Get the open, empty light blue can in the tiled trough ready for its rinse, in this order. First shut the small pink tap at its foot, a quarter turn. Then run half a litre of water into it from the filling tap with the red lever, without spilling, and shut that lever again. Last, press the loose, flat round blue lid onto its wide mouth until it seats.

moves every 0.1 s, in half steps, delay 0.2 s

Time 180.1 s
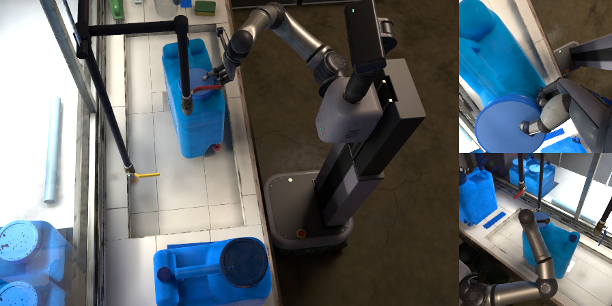C562 R493809480419552472549585517012t506505603i517529560m507531565r492528557e548797543

hold
Rm500498495
Rm500497494
Rm500497494
Rm499497495
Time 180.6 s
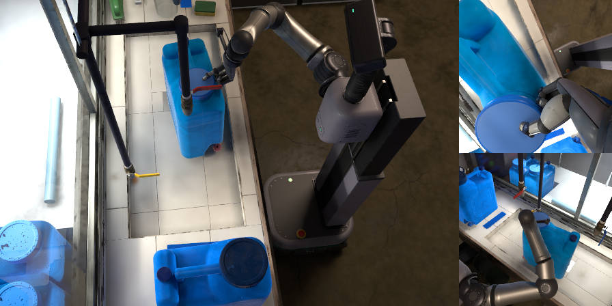C562 R493810480419552472549585517013t506504603i517529560m505530560r492528557e548798543

R495496496m500500501
R495476496m500501503
R508458499
R535448507m500503505
R569452519t499501500m500503505e533478526
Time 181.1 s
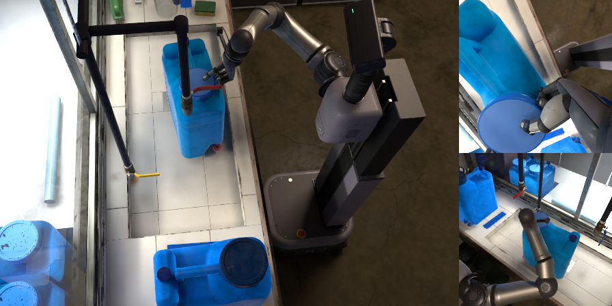C562 R493808480420553472550585517007t506509603i517529560m505529559r492528557e548797542

R597466529m500501501e553478542
R612478533m500499499e563484550
R615484533
R601488527m500499499
R582490522
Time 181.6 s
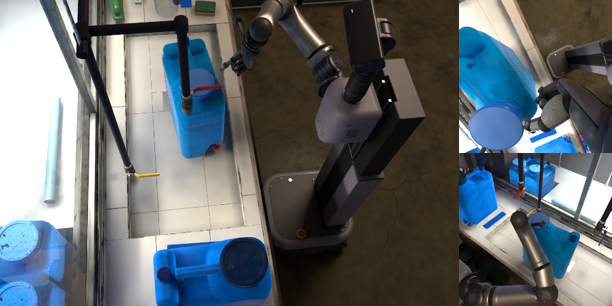C562 R509800485420553472550585517006t506511603i517529560m505531562r492528557e555792548

R556494514
hold
hold
hold
hold
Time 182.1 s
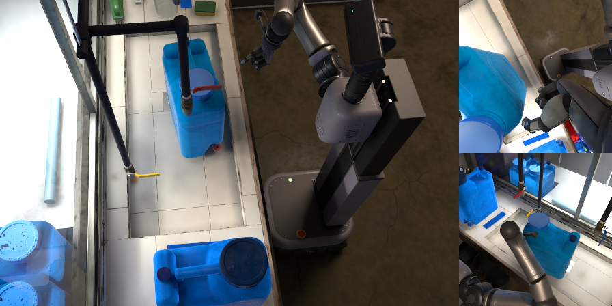C562 R523798489420553472550585517006t506511603i517529560m505530561r492528557e563792554

R501498498
Rt504499501i500501514m500503517r499502516
Rt503491501i501521539m499534542r497533543
Rt503483501i501544544m499554541r498553543
Rt504482500i501555529m499551526r498554528
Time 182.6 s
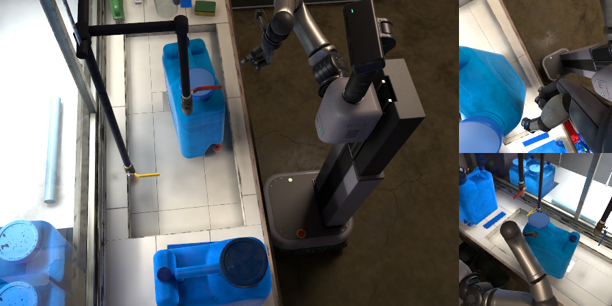C562 R523798489420553472550585518006t507511604i517529568m505530570r492527565e563792554

Rt503487499i500539509r500535506
Rt503493498i500520498m500514499r500517499
Ri500508498m500508499r500508499
Ri500505498r500505499
hold
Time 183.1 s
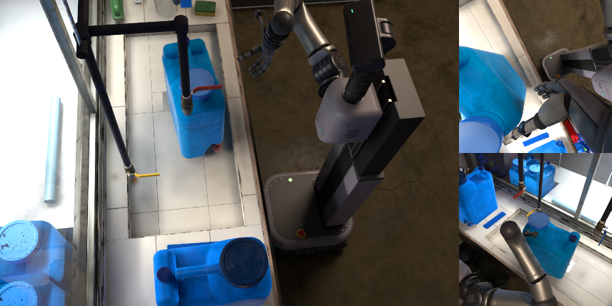C562 R523798489420553472550585518081t512491604i518585605m503586605r490587603e563792554

hold
hold
Ri500501500
hold
Ri500499500
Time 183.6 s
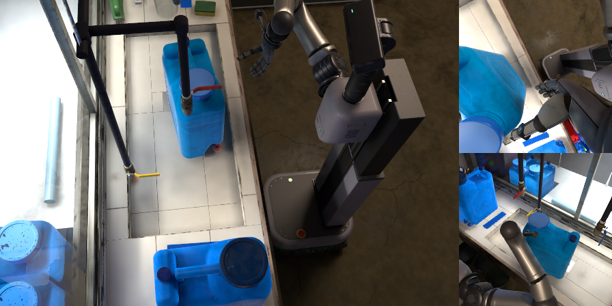C562 R523798489420553472550585518081t512490603i518589604m503590605r490590602e563792554

Ri500499500
hold
Ri500501500
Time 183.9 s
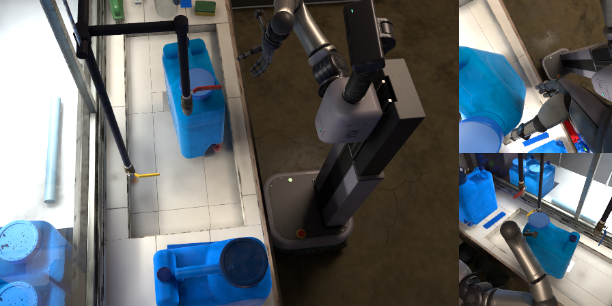C562 R523798489420553472550585518081t512490603i518588604m503590605r490590602e563792554

hold
hold
hold
hold
hold
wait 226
done
